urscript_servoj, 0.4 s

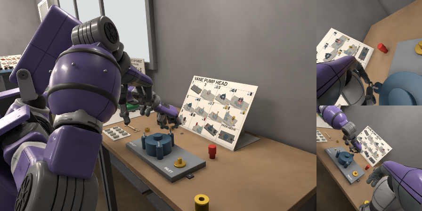R joints 143 86 -54 122 -66 101 -159, 332 -300 321, 0 0 -100, 91 42 0, 52, tips 15 13 124, 23 80 125, 6 81 125, -10 40 66. L joints 128 24 -94 95 61 -67 43, 610 6 102, 14 19 -97, -86 51 -2, 2, tips 18 -34 106, 18 -58 107, 7 -44 67, -10 -41 60. Torso joints 353. Base. Camera 121 -829 517, 44 85 -30, 87 -48 -7
servoj([2.5039, 1.4960, -0.9340, 2.1343, -1.1505, 1.7599, -2.7721]) # right
rq_move(116) # right
set_thumb([0.015, 0.013, 0.124]) # right
set_index([0.023, 0.080, 0.125]) # right
set_middle([0.006, 0.081, 0.125]) # right
set_ring([-0.010, 0.040, 0.066]) # right
servoj([2.2411, 0.4268, -1.6392, 1.6494, 1.0565, -1.1743, 0.7425]) # left
rq_move(249) # left
set_thumb([0.018, -0.034, 0.106]) # left
set_index([0.018, -0.058, 0.107]) # left
set_middle([0.007, -0.044, 0.067]) # left
set_ring([-0.010, -0.041, 0.060]) # left
set_torso([0.353])
set_base([0.000, 0.000, 0.0000])

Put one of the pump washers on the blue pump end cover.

rq_move(115) # right
set_thumb([0.015, 0.012, 0.124]) # right
set_ring([-0.010, 0.041, 0.065]) # right
servoj([2.2695, 0.3626, -1.7021, 1.6756, 0.9377, -1.2722, 0.7793]) # left
rq_move(254) # left
set_thumb([0.018, -0.036, 0.105]) # left
set_index([0.018, -0.056, 0.106]) # left
